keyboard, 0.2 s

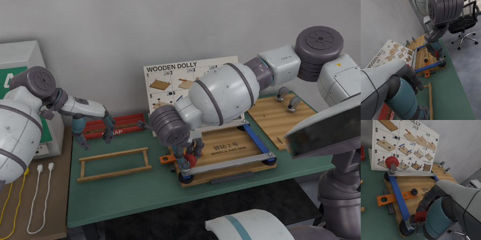R 5 662 721, 0 100 0, 57 0 82, 21, tips 19 38 153, 31 77 154, 6 80 155. L -273 557 701, 0 100 0, -83 0 -56, 42, tips 21 -27 153, 29 -90 155, 5 -89 155. Base. Camera 771, -1 57 82, 100 3 0

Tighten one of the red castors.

R> f1 s1 e5 x15 thumb 1 0 0 L> x1
